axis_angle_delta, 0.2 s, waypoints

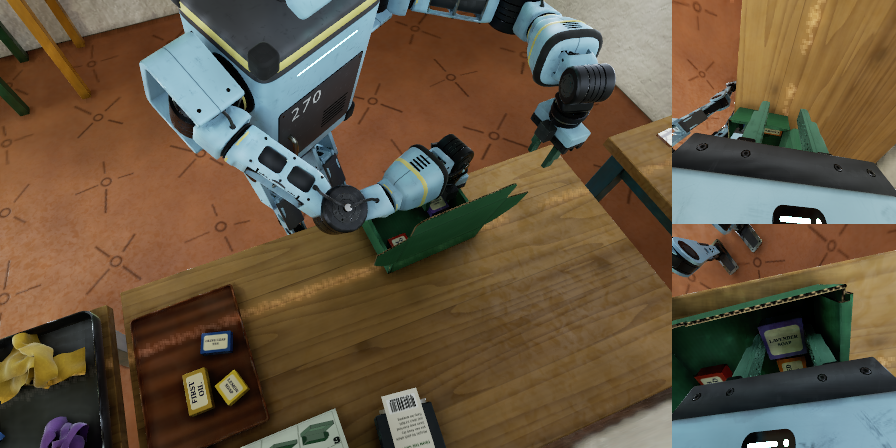R 384 122 35, 0 0 -100, 41 91 0, 53. L 532 266 229, 0 0 -100, 91 -41 0, 40. Base. Camera 605 -477 999, -35 33 -88, 74 68 -3

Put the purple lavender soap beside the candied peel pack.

right position: 0.1 -0.1 -0.8; rotation: 0.90 -0.28 0.34 0.1; gripper: 4.2
left position: 0.0 0.0 -0.1; rotation: -0.66 0.74 -0.13 0.2
base: 0.0 0.0 0.0
